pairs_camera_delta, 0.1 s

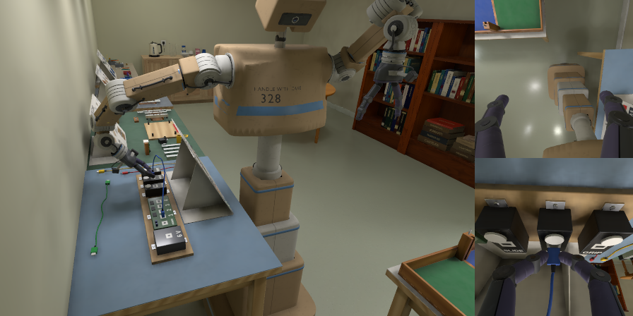R -367 66 1313, 62 56 55, -36 -42 83, 12, tips 0 -15 145, 0 14 146. L 424 -133 919, -4 90 43, -93 12 -34, 126, tips 0 75 146, 0 -74 147. Base. Camera 705, 4 -90 -43

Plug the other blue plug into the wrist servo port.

R: position x=+0 y=+6 z=+2 rotation rx=-0.1 ry=+0.0 rz=+0.2 grip=-11 thumb thumb_x=+0 thumb_y=+14 thumb_z=-6 index index_x=+0 index_y=-21 index_z=-10 | L: position x=+0 y=+0 z=+0 rotation rx=-0.1 ry=+0.0 rz=+0.0 | base forward=+0 left=+0 turn_left=+0.0
